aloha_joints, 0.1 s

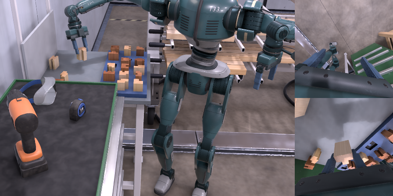R joints 85 117 -100 90 -68 79 78, 196 -601 123, 11 31 -94, -94 34 0, 47. L joints 111 88 -99 133 -81 98 -65, 300 340 233, 0 0 -100, 94 -34 0, 110. Torso joints 461. Base. Camera 1537 371 825, -79 -34 -52, -42 91 4
[1.934, 1.538, -1.719, 2.324, -1.414, 1.717, -1.126, 1.00, 1.482, 2.050, -1.747, 1.575, -1.187, 1.375, 1.357, 0.43, 0.461, 0.000, 0.000, 0.000]

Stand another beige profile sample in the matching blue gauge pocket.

[1.937, 1.537, -1.716, 2.323, -1.409, 1.721, -1.125, 1.00, 1.500, 2.022, -1.743, 1.608, -1.206, 1.424, 1.284, 0.39, 0.459, 0.000, 0.000, 0.000]
